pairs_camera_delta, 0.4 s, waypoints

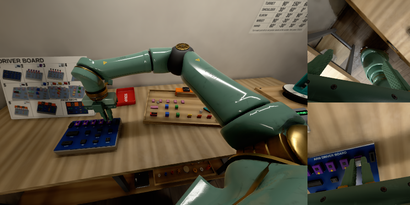R -202 67 455, 0 77 64, 99 -6 8, 12. L -490 159 84, 0 77 64, 79 -39 47, 110. Base. Head -38 40. Camera 413, 0 -77 -64

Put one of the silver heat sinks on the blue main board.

R: position x=+1 y=-1 z=+0 rotation rx=+0.0 ry=+0.1 rz=-0.1 grip=+15 | L: position x=+0 y=+0 z=+0 | base forward=+0 left=+0 turn_left=+0.0
